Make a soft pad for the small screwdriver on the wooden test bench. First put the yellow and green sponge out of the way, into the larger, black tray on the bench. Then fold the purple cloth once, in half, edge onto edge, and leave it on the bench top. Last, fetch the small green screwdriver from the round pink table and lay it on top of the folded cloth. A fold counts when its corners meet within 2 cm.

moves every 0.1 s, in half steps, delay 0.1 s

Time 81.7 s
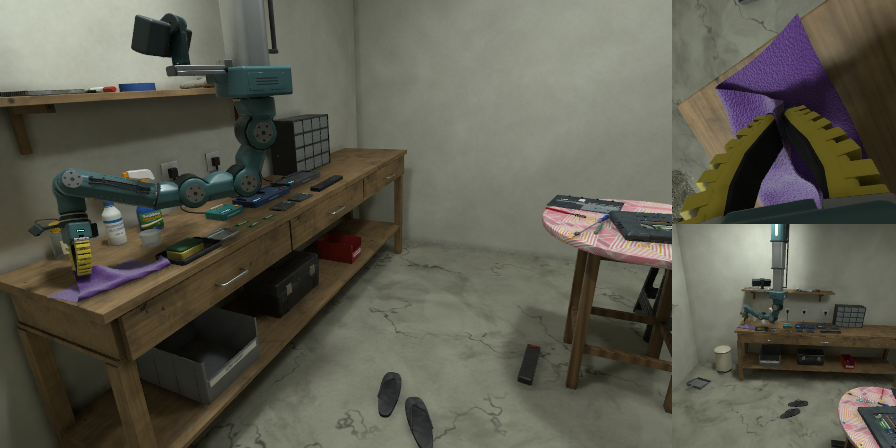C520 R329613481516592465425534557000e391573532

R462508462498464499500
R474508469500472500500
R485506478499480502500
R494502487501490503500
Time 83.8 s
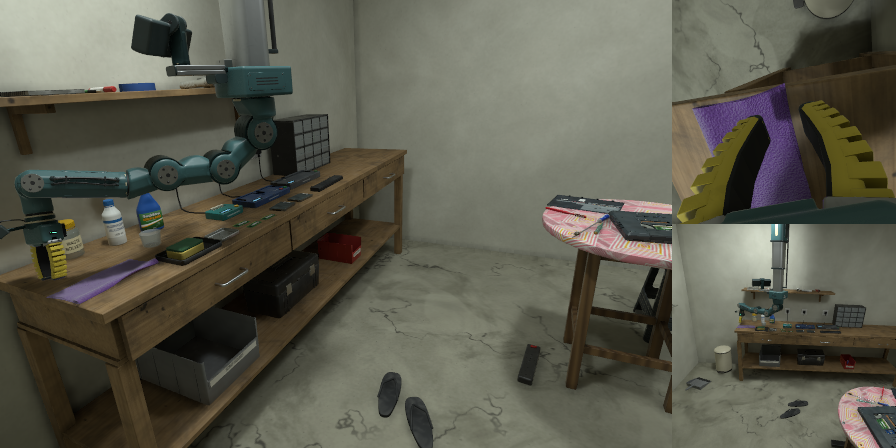C520 R315610477505598479408513538031e379557521

R555442460495516529500
R585474441478528522496
R602496427468534519500
R608498421465536521497
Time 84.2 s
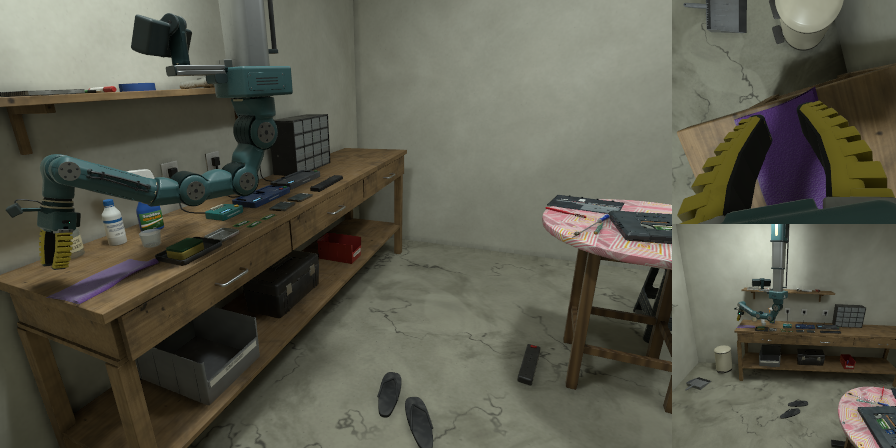C520 R327600468482594472414499551028e394569522

R605498422466534522500
R595500432472530521500
R570500448478522517500
R547498463486514513500
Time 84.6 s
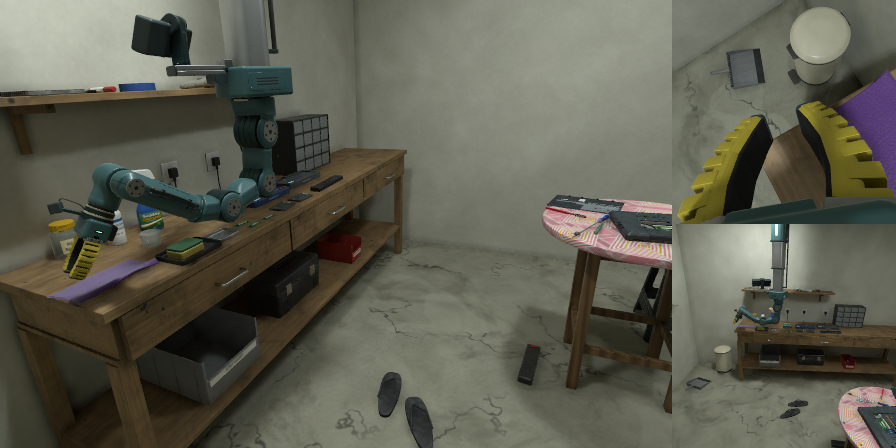C520 R348599453460582460429499570026e415583526

R525500480492508507500
R509502492
R501502498
R500500500500500500500
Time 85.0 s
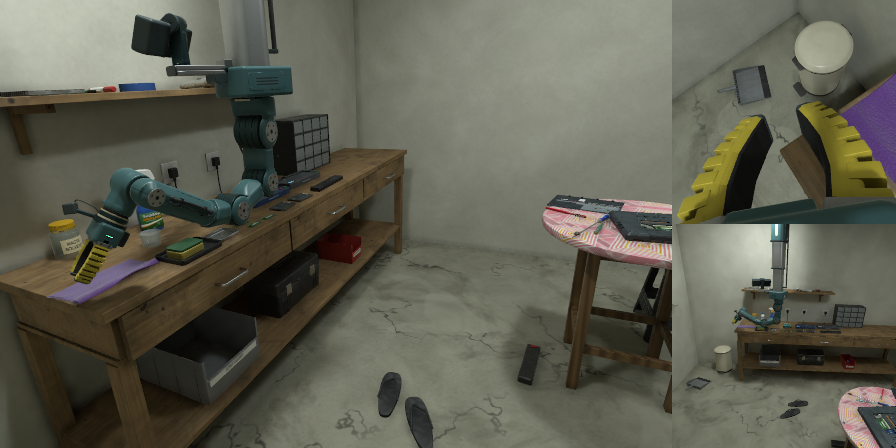C520 R353599449454578458432500574026e420587527

hold
hold
B500500499
B500500496
B500501492
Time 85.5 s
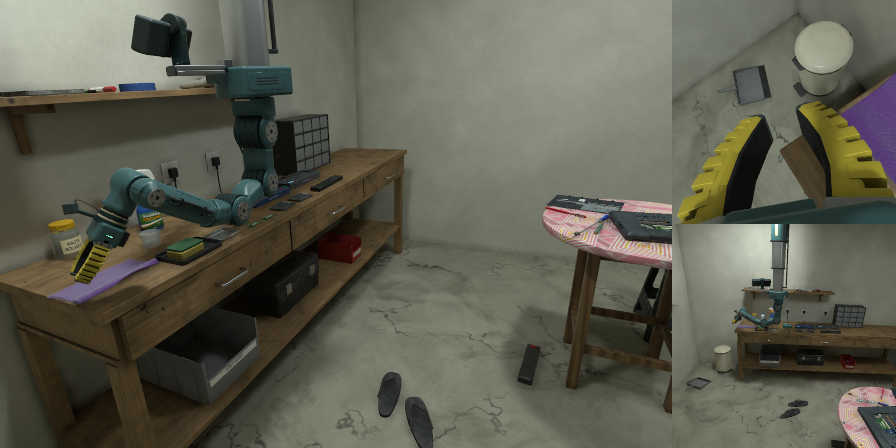C520 R353599449454578458433500574026e420587527

B499502487
B499502483
B499503479
B498504475
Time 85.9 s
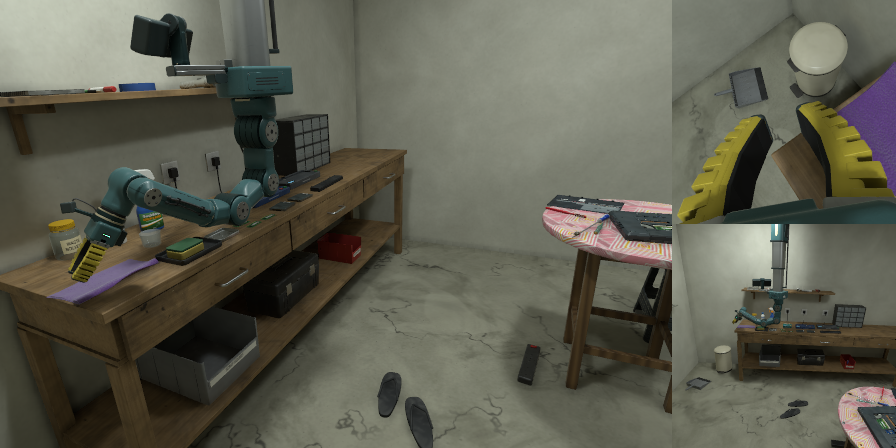C520 R350599452452578459435500576026e419587527

B497506471
B497507467
B496508463
B495509459
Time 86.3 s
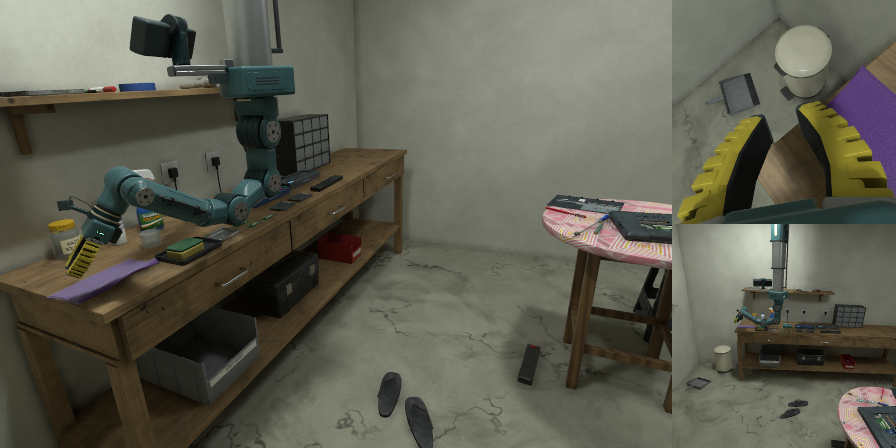C520 R343599459449578463442500581026e419587528

B494512455
B492514451
B490515448
B488517444
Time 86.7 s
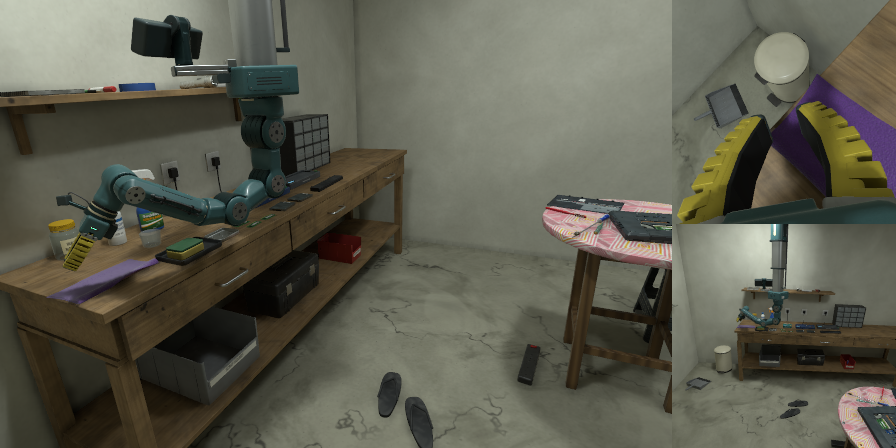C520 R335599470445578470453500588026e419587528

B485519441
B482522438
B479524435
B475525432
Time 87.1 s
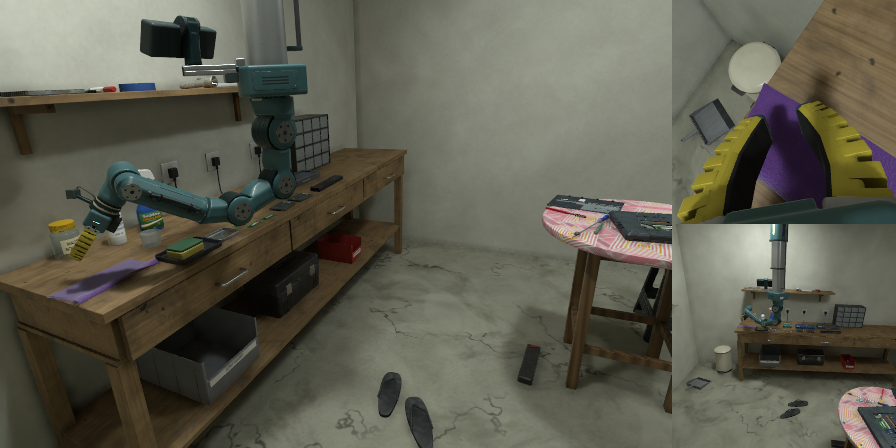C520 R330599486441578480469500595026e423587529

B471526430
B466527427
B462528425
B457528422
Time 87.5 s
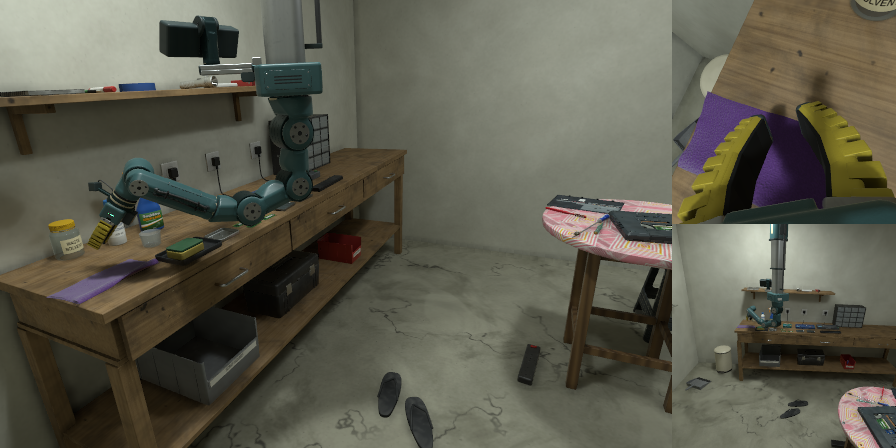C520 R333599505438578493489500599026e433587528

B452527420
B447526419
B442525417
B438522415
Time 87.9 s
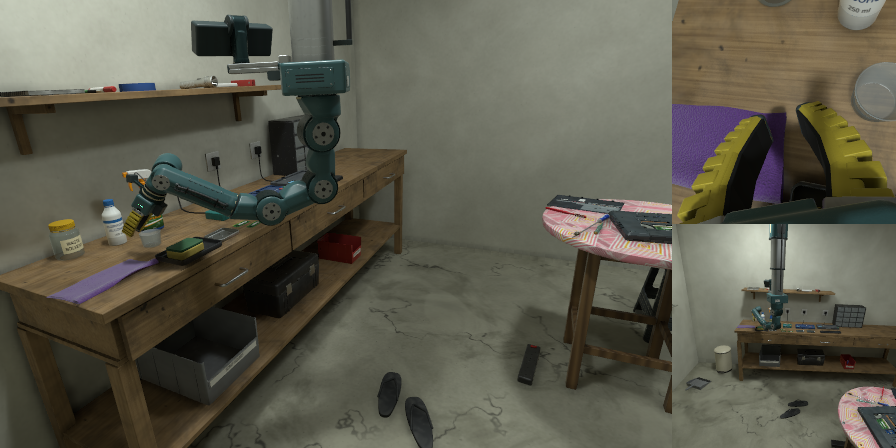C520 R348599528438578508513500599026e451587527

B434519414
B430515413
B427511412
B425506411
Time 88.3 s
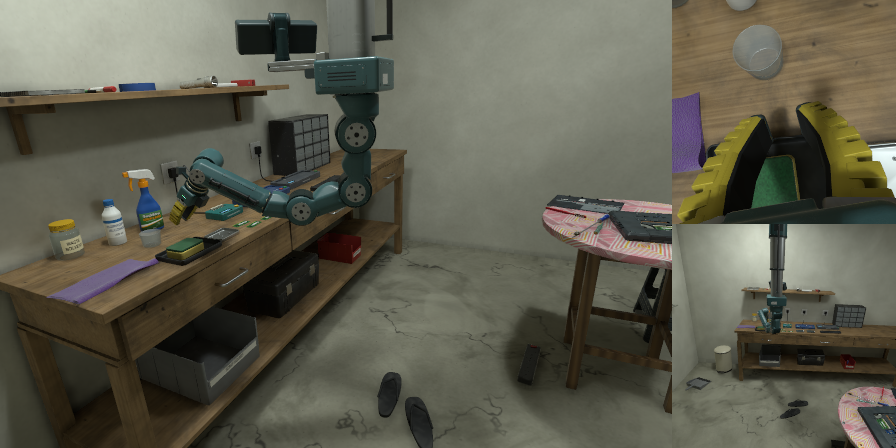C520 R376599551442578523537500593026e475587524

B423501411
B422496411
B422491411
B424486411
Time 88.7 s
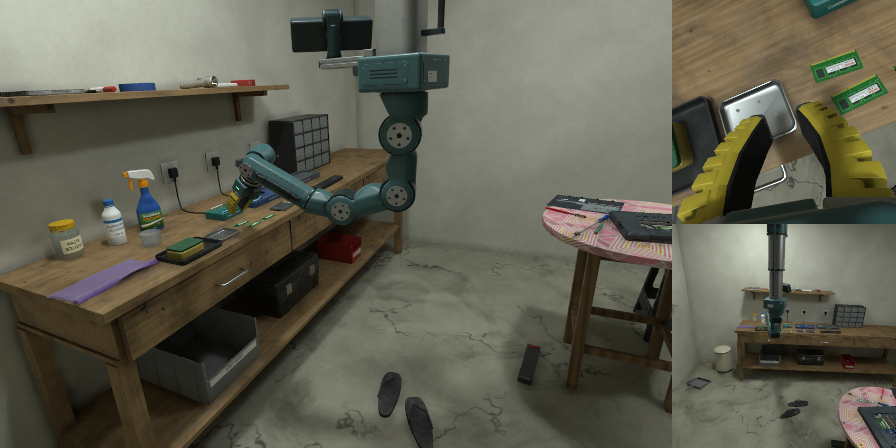C520 R418599572450578538560500580026e506587520

B426482411
B428477411
B431472412
B435469413
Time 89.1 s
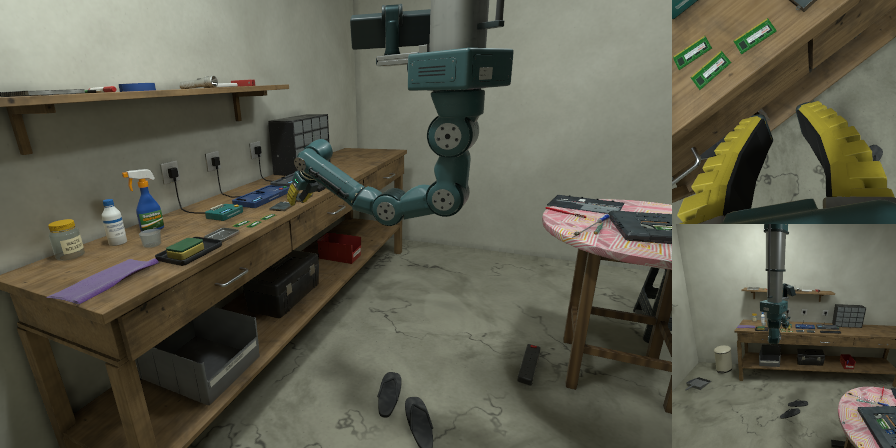C520 R468599588462578549579500561026e539587515

B440466415
B445464416
B449462417
B454461419
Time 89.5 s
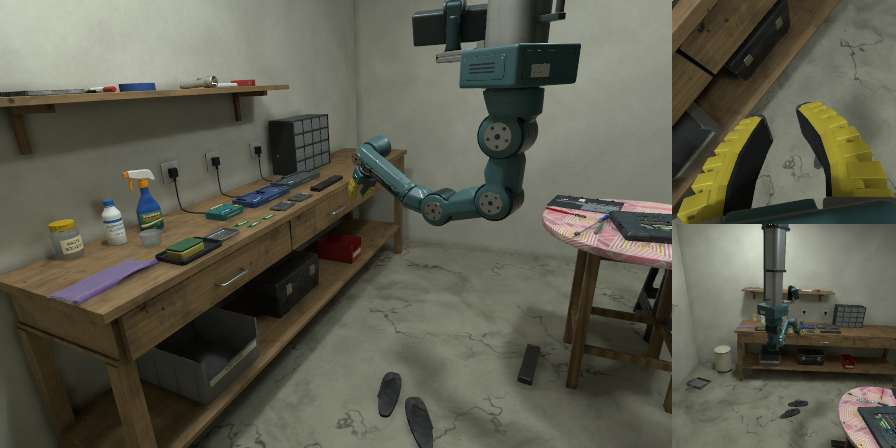C520 R522599599475578558592500539026e572587510

B460461421
B465462423
B469463425
B474465428
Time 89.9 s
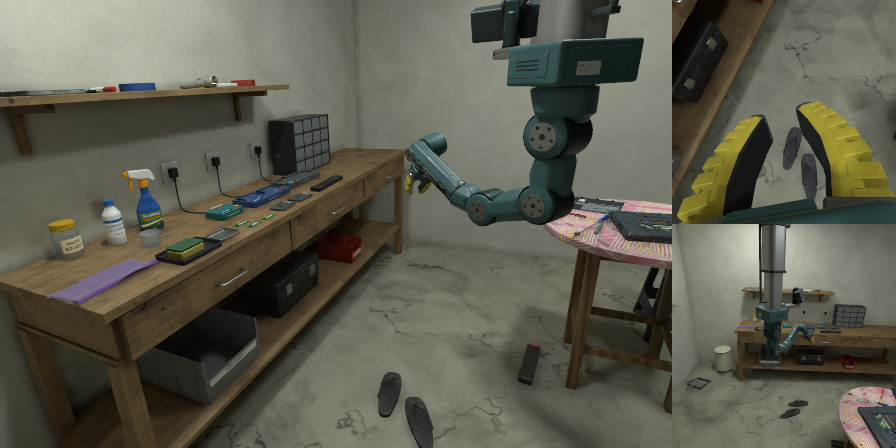C520 R573599604490578562599500516026e602587505

B478466430
B482469433
B485471436
B488474439
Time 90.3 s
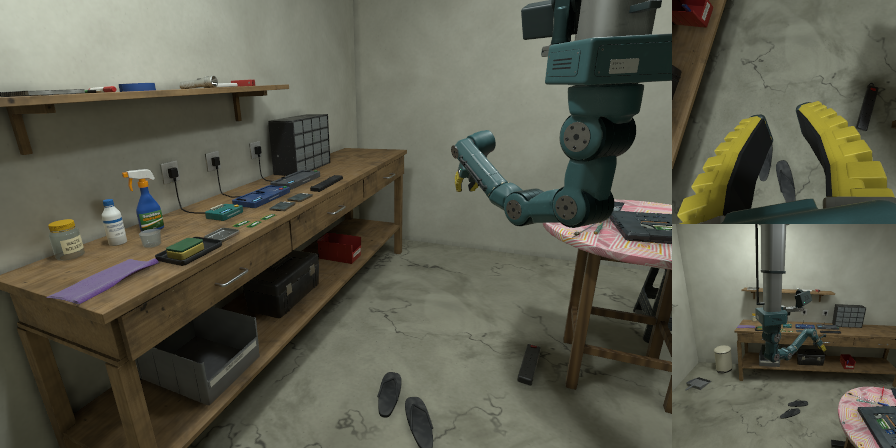C520 R618599603503578563600500495026e625587501

B491476442
B493479445
B495482449
B496484452
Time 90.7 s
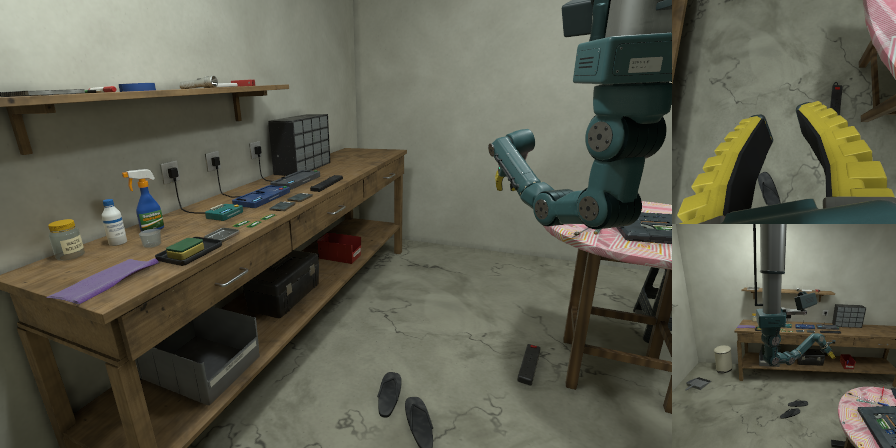C520 R653599600514578561598500478026e642587498

B497486456
B498488460
B499490464
B499492468
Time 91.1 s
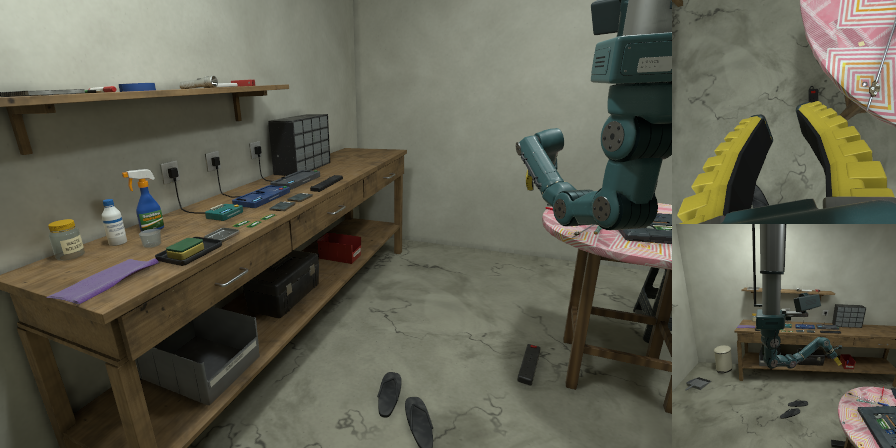C520 R677599595522578559594500465026e652587496

B499494472
B500495476
B500496480
B500497484
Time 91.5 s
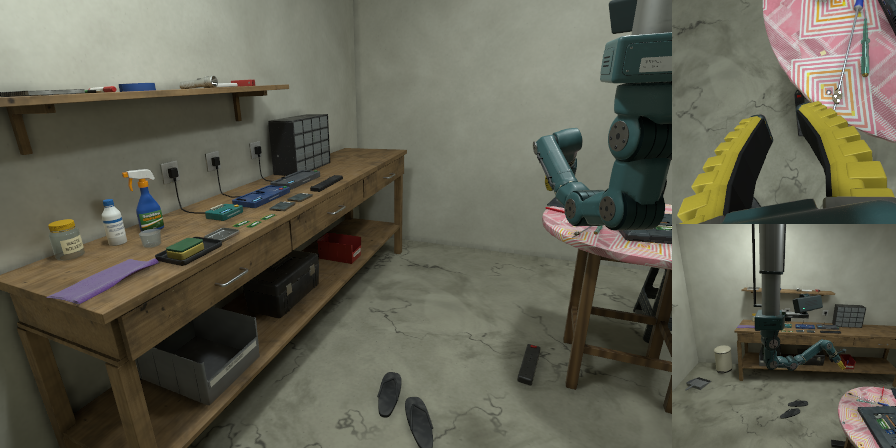C520 R691599592527578557590500457026e658587494

B500498488
B500498492
hold
hold
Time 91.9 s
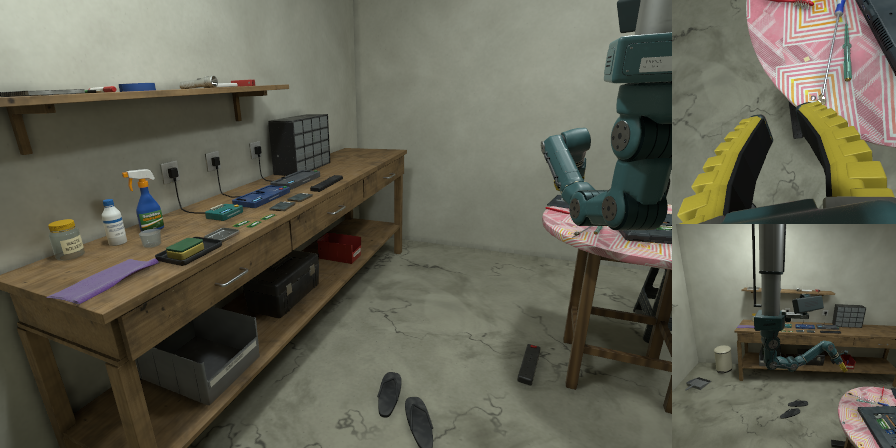C520 R698599590529578556589500454026e661587494

hold
hold
hold
R516512505500504500500
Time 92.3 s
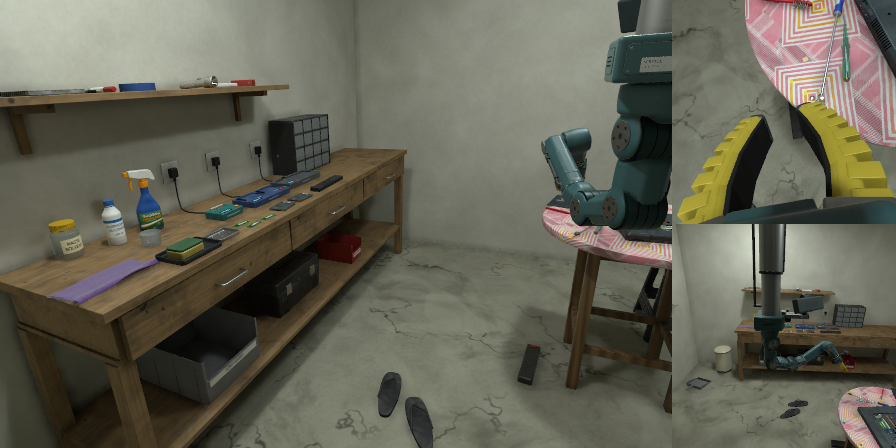C520 R698599590529578556589500454026e661587494

R533528510500506500500
R559548518500510500500
R577560524500514500500
R588570528500518500500
